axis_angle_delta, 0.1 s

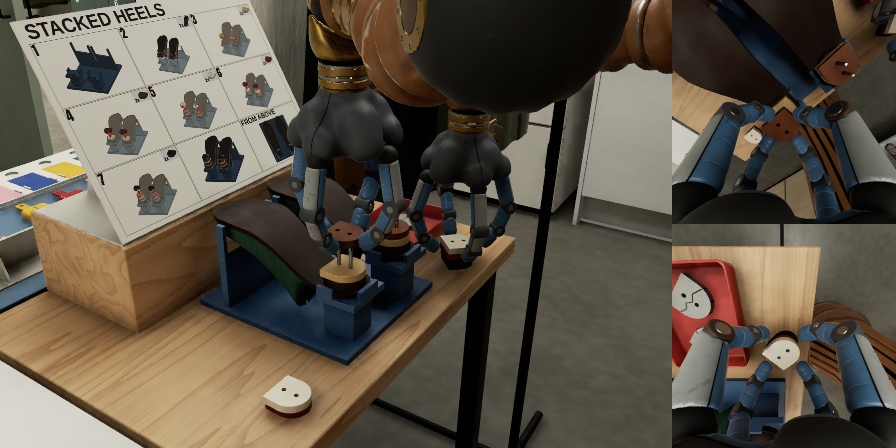R 359 -414 41, 0 0 -100, -64 77 0, 64, tips 0 -42 179, 42 0 179, 0 42 179, -42 1 179. L 421 -153 157, 0 0 -100, -7 -100 0, 44, tips 0 31 179, 31 0 179, 0 -32 180, -31 0 179. Camera 59 504 529, 45 -78 -44, -87 -49 -1

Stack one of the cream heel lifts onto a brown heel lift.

right position: 0.0 0.0 0.0; gripper: 5.4; thumb: 0.0 0.5 0.0; index: -0.5 0.0 0.0; middle: 0.0 -0.6 0.0; ring: 0.5 -0.1 0.0
left position: 0.0 0.0 -0.1; rotation: 0.14 0.12 -0.98 0.3; gripper: 2.9; thumb: 0.1 -1.0 -0.5; index: -1.6 0.0 -0.7; middle: 0.1 1.6 -0.7; ring: 1.2 0.0 -0.5
